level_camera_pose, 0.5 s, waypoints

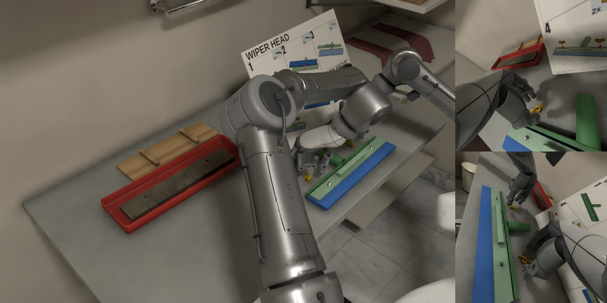R 334 715 949, 0 100 -1, -99 0 -11, 34, tips 14 26 134, 25 76 136, 7 76 135, -11 43 71. L 193 713 810, 0 100 0, 100 0 -9, 34, tips 14 -25 134, 25 -76 136, 7 -76 135, -11 -43 71. Base. Camera 752, -1 63 78, 100 2 0
R583679487500600499401500489034t500500500i500500500m500500500r500500500 L548678452500600500600500491034t500500500i500500500m500500500r500500500 B500500500

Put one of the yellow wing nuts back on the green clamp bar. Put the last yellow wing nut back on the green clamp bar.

R583683488500600499401500489018t502508500i500490500m500492500r500501500 L549683452500600500599500490021t501494501i500510500m500508500r500500499
